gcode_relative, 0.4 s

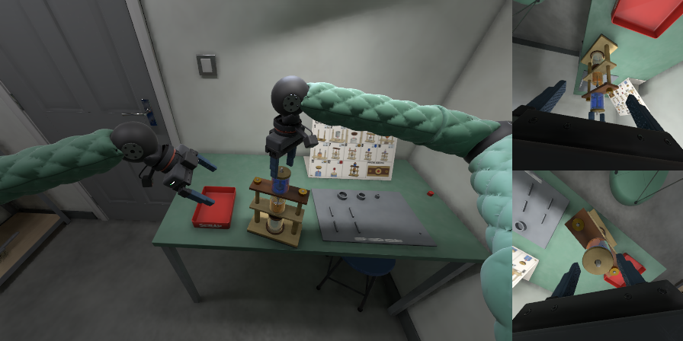R 588 -140 321, 0 0 -100, -64 77 0, 66. L 559 70 306, 10 -65 -75, 99 -3 16, 110. Base. Camera 147 -9 685, 76 -9 -64, -12 -99 0

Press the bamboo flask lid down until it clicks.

T1 G91 G1 X-0.6 Y0.0 Z0.6 A0.0 B0.0 C0.0 S26.1
